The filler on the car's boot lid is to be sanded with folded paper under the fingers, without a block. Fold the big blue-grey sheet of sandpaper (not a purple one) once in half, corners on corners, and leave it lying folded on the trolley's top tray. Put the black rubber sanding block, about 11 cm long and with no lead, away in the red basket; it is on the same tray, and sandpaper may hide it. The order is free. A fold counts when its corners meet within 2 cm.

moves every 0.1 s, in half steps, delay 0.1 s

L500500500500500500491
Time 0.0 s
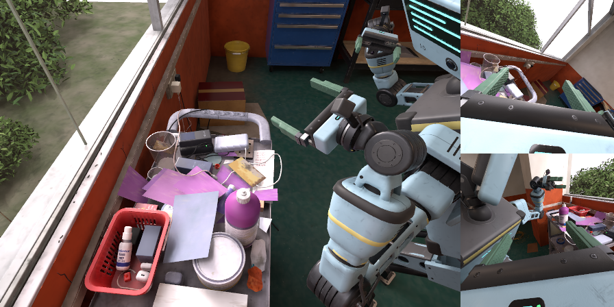C545 R620588453462507408408489537110e679651496 L534575366442511581572459557110e557640294

L487512504490498500500
L464530505476494497482
L449542508468490498500
L447546508464490497492
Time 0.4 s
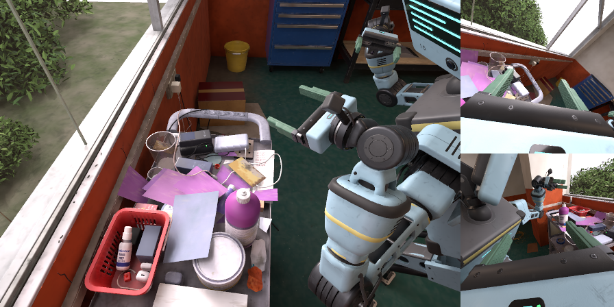C545 R620588453462507408408489537110e679651496 L528580367439523576569468565092e557637293

L447546508464490497500
L450546507464490497491
L452548507464490497500
L454548505464490499491
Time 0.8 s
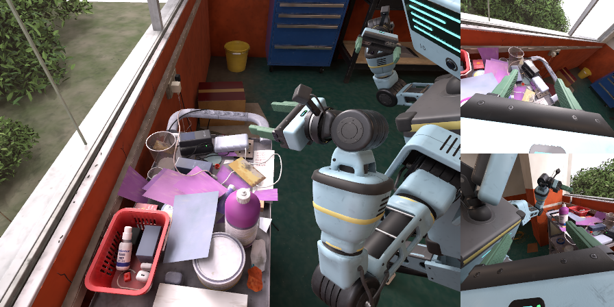C545 R620588453462507408408489537110e679651496 L517590368435543563563485576075e556630290

L454548505464490499500
L456548506466490497491
L458548508466490497500
L462548507464490497492
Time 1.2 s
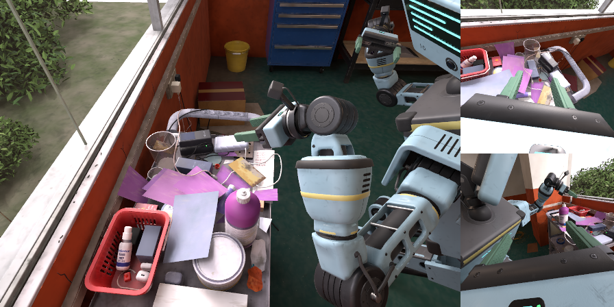C545 R620588453462507408408489537110e679651496 L507601370432559544558505581057e555620289

L466548506464490497500
L470548506464492497491
L472548507465492499500
L474548507465490499494
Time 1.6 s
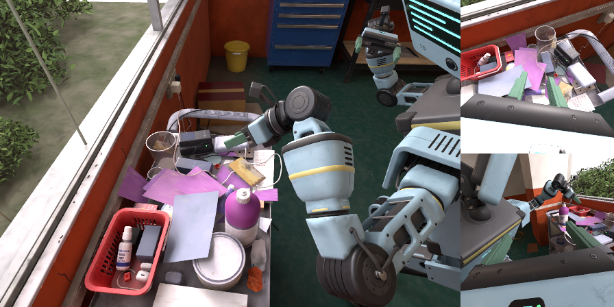C545 R620588453462507408408489537110e679651496 L500611371431569522553526581040e553608292

L480548506464490497500
L484544507464490497500
L489542506464490497500
L493542505466492497495
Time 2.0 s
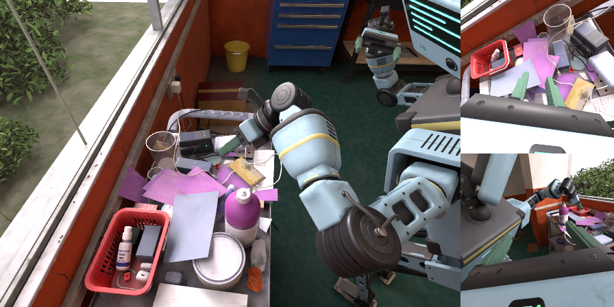C545 R620588453462507408408489537110e679651496 L497621372432573498547546575034e551593299

L495540505466492497500
L497540506464490499500
L503536507464490499500
L507534505464490497500e484468570
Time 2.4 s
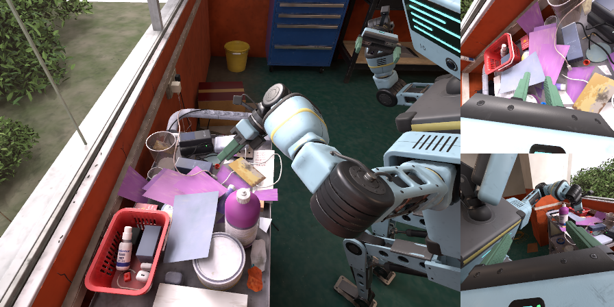C545 R620588453462507408408489537110e679651496 L496630373434570473543564563029e548581313

L509530504466492497500e486476571
L511528504466492497503e489478575
L513526505464490497500e491482578
L515524505464490497496
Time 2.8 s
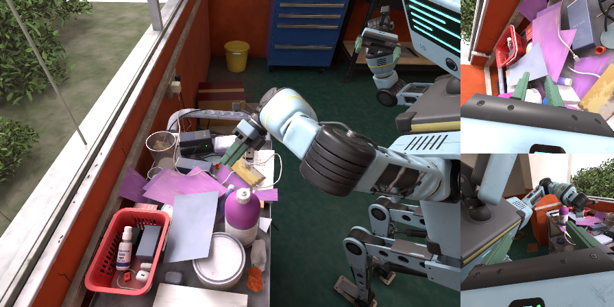C545 R620588453462507408408489537110e679651496 L498636374438562451541578547032e545577329

L512518502474492497500
L506508501
L502502500498500500500
L500500500
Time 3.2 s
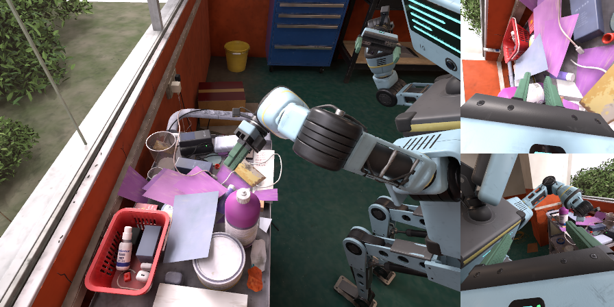C545 R620588453462507408408489537110e679651496 L500638374440556442540583539028e545576337

hold
hold
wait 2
L484528487
L470554474
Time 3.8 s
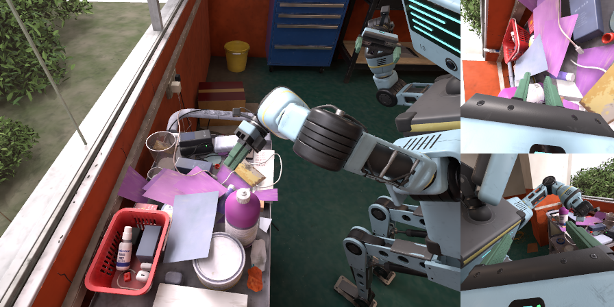C545 R620588453462507408408489537110e679651496 L499640373440556443540583539028e544577336

L467564471
L472556476
L479544482
L483532482
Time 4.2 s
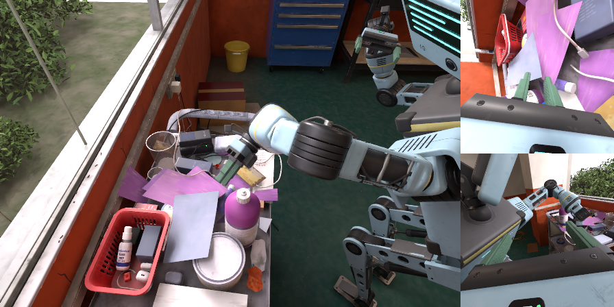C545 R620588453462507408408489537110e679651496 L493652368440556442541583539028e542583335

L483518482
L481508482
L479498482
L479494480
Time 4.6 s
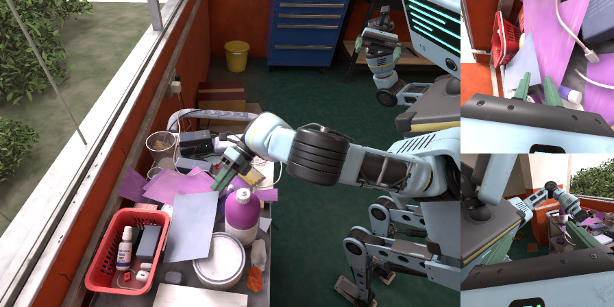C545 R620588453462507408408489537110e679651496 L489655364440556443541583539028e541584333

L478492477
L479492480
L486494487
hold
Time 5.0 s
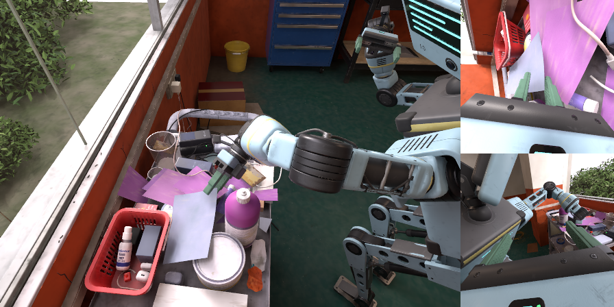C545 R620588453462507408408489537110e679651496 L485653360440556443541583539028e542584329

hold
L502500500500500500472
hold
L500500500
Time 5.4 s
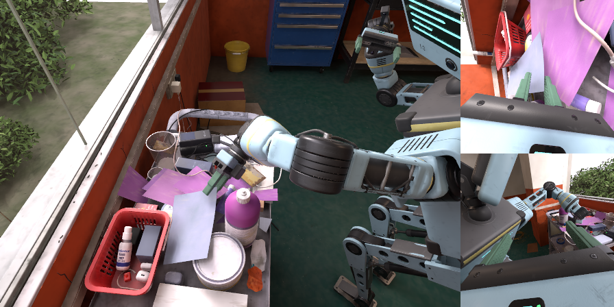C545 R620588453462507408408489537110e679651496 L485653360440556443541583539011e542584329

hold
hold
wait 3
L501462506e503494493
L501424515502502502500
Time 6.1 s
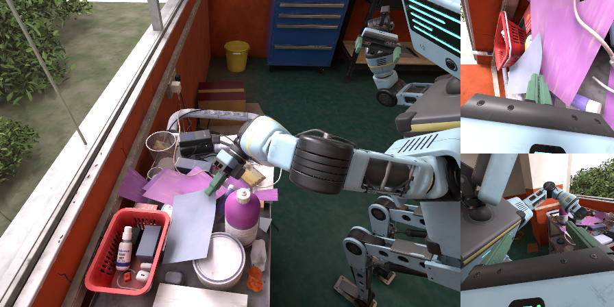C545 R620588453462507408408489537110e679651496 L485653360440556443541583539002e542584328

L496406520506504509500
L488404522509508514500
L477402526513512517500
L473402532515516519500
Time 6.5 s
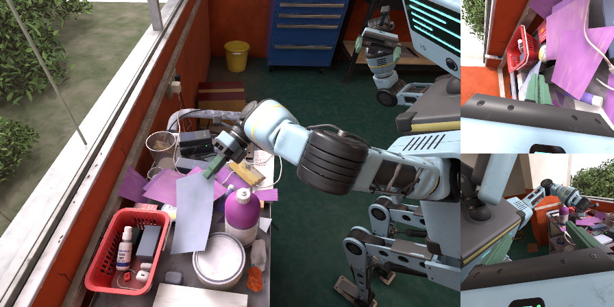C545 R620588453462507408408489537110e679651496 L483632365434555449537583542002e546577324

L484418540516518513500
L496440550516522503500
L507460560516526493500
L516474566515528485500
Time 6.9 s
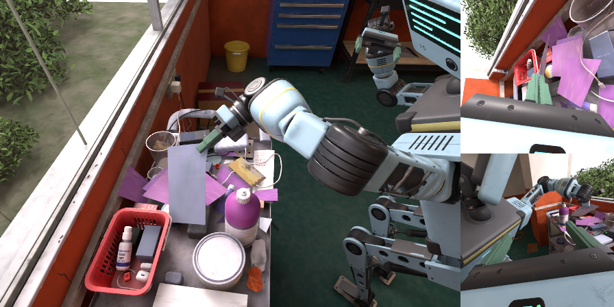C545 R620588453462507408408489537110e679651496 L480617374424556466538580546002e549573322

L522480567514530482500
R499500504500502500484 L523480568514530482500e500500502
R488504520496506499500 L527480569514530482500
R478508539492512500476 L532480567514528480500
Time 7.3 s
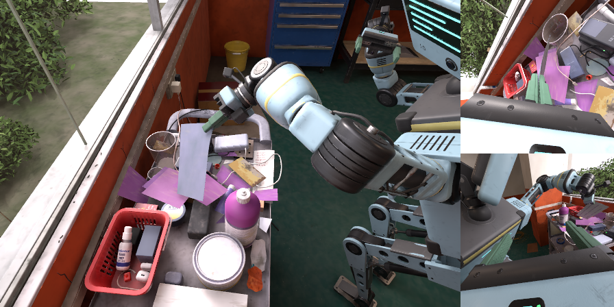C545 R619588454461507408408489538096e679651496 L485612389427567488557570543002e549572322

R472510548490514500500 L540478569514530480500
R474508550490516500484 L548476566514530482500
R474510548490516500500 L551476563514530482500
R476512548490514500489 L555476564514530480500
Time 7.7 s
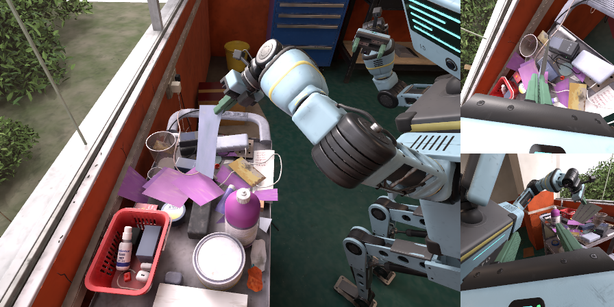C545 R614590464452500413413492548064e682654496 L494607403437577510574557535002e550570324

R476512548490514500500 L557476564514528480500e498500510
R478512549490514500496 L557474562514528480500
R480514549492514500500 L562474557514530480500
R480514549492516500500 L569472552514530482500
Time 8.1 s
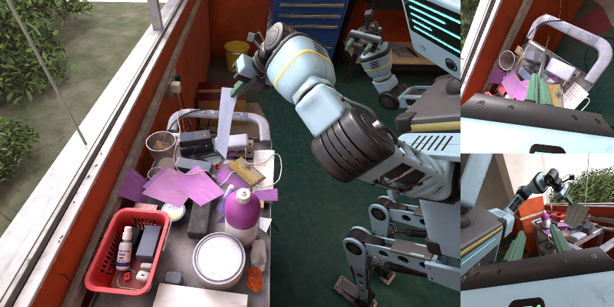C545 R609593474443494418418496557050e684656495 L506601417453583531588542523002e550569326

R482516551490516500500 L574472547514530482500
R485516548490514500500 L576470547514530480500
R490510529 L577470545514530480500
R496502509 L579468544514530480500e493504513
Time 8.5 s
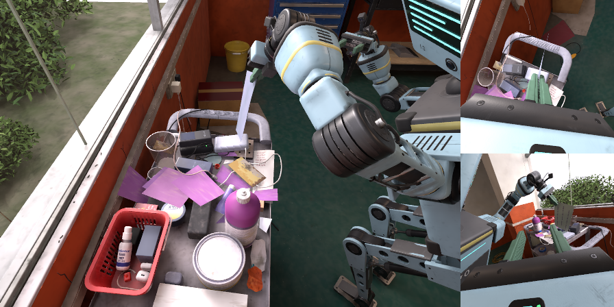C545 R606596484435488425424500566050e686658495 L522595427472584547596528506002e551568328

L582468540514530480500e493504513
L583468534514530482500e496502511
L584468527512530482500e496504509
L589464523514530480500
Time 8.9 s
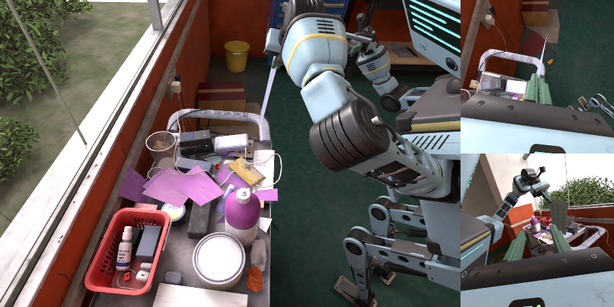C545 R605596485435488425425500566050e686657495 L540588435495580559598516487002e549569330

L588464521514528480500
L590464520514530480500
L588466517514530482500
L582468516512528482500
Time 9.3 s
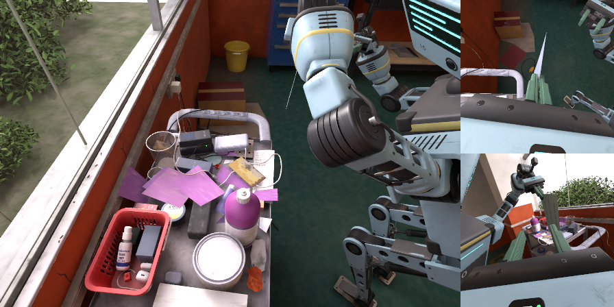C545 R605596485435488425425500566050e686657495 L559580440519573566594504467002e549569333

L553480510507518487500
L518492503
hold
hold
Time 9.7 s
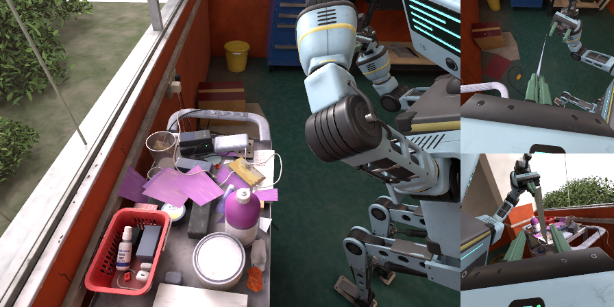C545 R605596485435488425425500566050e686657495 L568576442531568566590499457002e549569334

L500500500
hold
hold
hold
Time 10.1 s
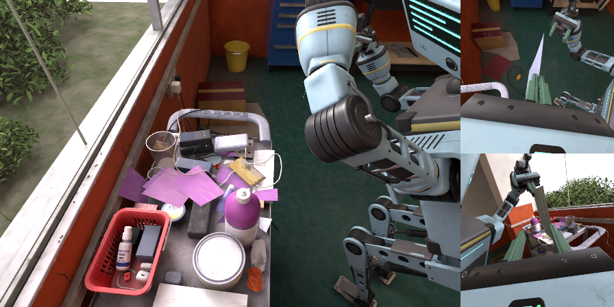C545 R605596485435488425425500566050e686657495 L568576441531568566591499458002e549569334

hold
hold
hold
hold
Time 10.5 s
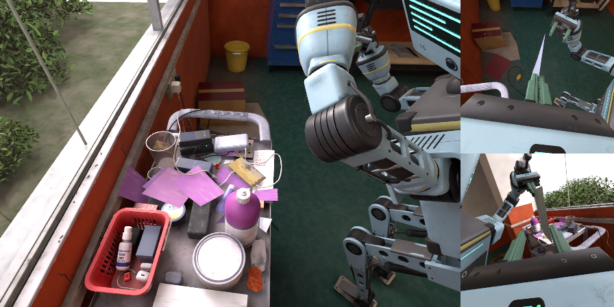C545 R605596485435488425425500566050e686657495 L568576441531568566591500458002e549569334

hold
hold
hold
hold
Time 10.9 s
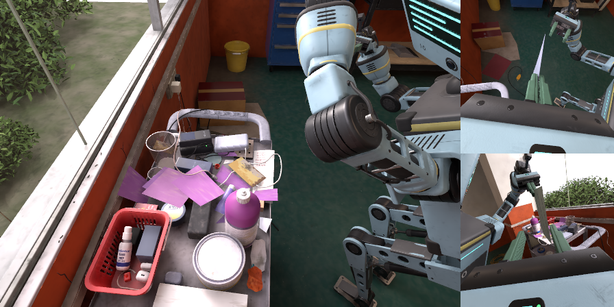C545 R605596485435488425425500566050e686657495 L568576441531568566591500458002e549569334

hold
hold
hold
hold
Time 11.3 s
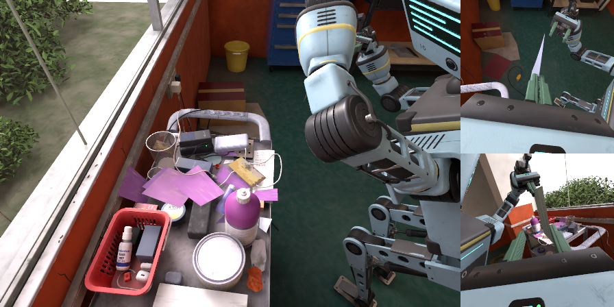C545 R605596485435488425425500566050e686657495 L568576441531568566591500458002e549569334

hold
hold
R461504482504488499500
R424510463508476500500
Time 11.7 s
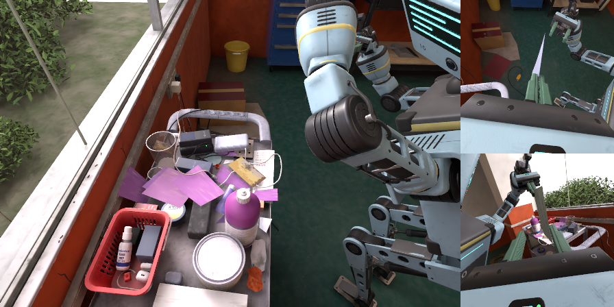C545 R605596485435488425424500565050e683656495 L568576441531568566591500458002e549569334

R408512451511472498500
R413512453511474498500 L498500500
R424508449509478498500
R436506443507484497500
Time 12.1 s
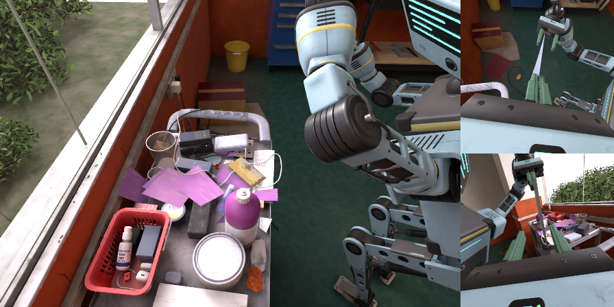C545 R586598475452495412412497548050e665645491 L568576442531568566591500458002e549569334

R447502435504492499500
R456498430e464502466
R463498428500500500500 L502500500
R469498431
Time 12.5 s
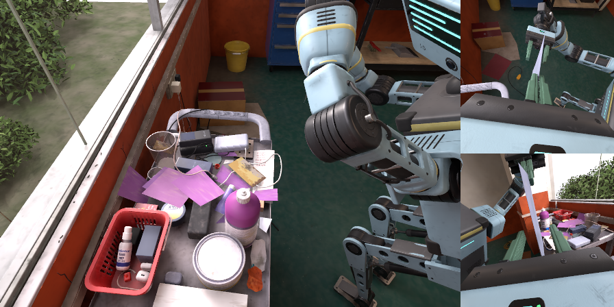C545 R575599460458497410410496543050e656643484 L568576442531568566591500458002e549569334

R471498437
R474498444
R484498466
R496500489
